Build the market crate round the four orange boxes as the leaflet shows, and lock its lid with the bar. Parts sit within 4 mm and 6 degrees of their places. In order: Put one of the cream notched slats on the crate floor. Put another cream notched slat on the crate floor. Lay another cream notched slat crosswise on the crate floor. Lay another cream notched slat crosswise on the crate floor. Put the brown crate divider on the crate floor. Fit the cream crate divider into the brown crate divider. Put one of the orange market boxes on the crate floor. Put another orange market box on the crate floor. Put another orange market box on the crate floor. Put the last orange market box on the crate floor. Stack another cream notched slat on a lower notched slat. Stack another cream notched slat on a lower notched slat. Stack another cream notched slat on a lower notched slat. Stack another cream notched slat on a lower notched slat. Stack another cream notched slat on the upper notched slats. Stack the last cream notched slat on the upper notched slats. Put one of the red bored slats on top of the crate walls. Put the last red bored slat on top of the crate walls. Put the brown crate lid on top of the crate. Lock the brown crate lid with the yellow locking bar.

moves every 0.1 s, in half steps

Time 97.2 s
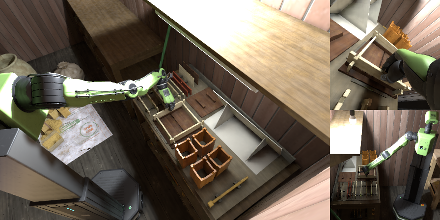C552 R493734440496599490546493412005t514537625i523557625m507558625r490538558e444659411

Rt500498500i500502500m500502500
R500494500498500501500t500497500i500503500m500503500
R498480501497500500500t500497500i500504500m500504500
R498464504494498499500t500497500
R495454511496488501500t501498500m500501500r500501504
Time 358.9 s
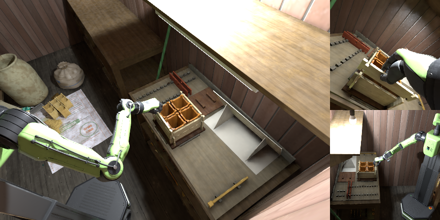C552 R476707414527596511581471552005t516536624i524556626m507556626r490538558e434674321

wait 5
R499500498
R499502498497500500500
hold
hold
R504502502
R508504504
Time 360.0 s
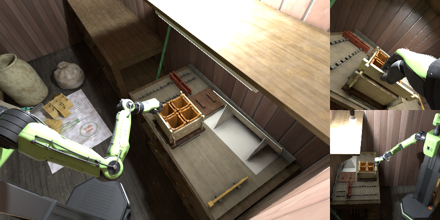C552 R476707414527596510580472552005t516536624i524556626m507556626r490538558e434674321

R509504506
R509504506
R505508504
R502512503498498501500
R501516502
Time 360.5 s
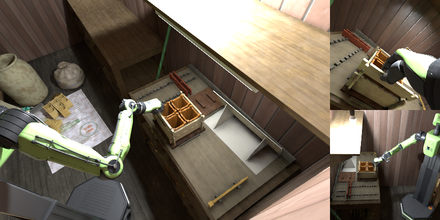C552 R478709415526596510580473553005t516536624i524556626m507556626r490538558e434675323

R502516499500500503500
R502516499
R500516500500500503500
R500516500
R500516500498500501500
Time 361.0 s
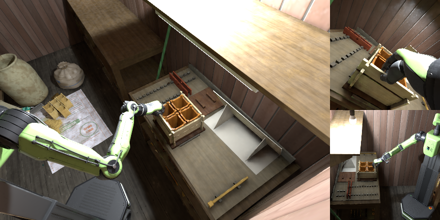C552 R478714415524597510581474553005t516536624i524556626m507556626r490538558e432676324

R500510500498500501500
hold
R500500500
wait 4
Rt501507498i499496499m500497499
R500498500t500499500i500499500m500499500
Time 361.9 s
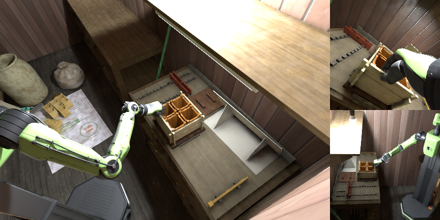C552 R478715415524597509581475553005t516536624i524556626m507556626r490538558e432677324

R500496500t500498500i500501500m500502500
R500492500t500498500i500503500m500503500
R500480500500500497500t500498500i500504500m500504500
R498466501499500496500m500503500
R494458505499500496500t500499500i500503500m500503500r500500503
